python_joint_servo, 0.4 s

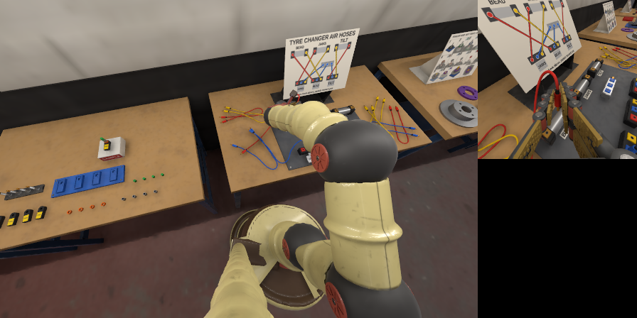R joints -18 -15 70 82 -100 41 -50, 687 22 226, 77 -43 -48, -48 -88 2, 12. Torso joints 256. Base. Camera 35 204 865, 41 7 -91, 18 -98 0
arm.servo_j([-0.306, -0.254, 1.223, 1.427, -1.754, 0.711, -0.877])
arm.gripper.move(0.012)
torso.move(0.256)
base.move(0.000, 0.000, 0.000)

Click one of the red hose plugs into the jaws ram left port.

arm.servo_j([-0.197, -0.065, 1.496, 1.165, -2.372, 0.950, -0.389])
arm.gripper.move(0.000)
torso.move(0.255)
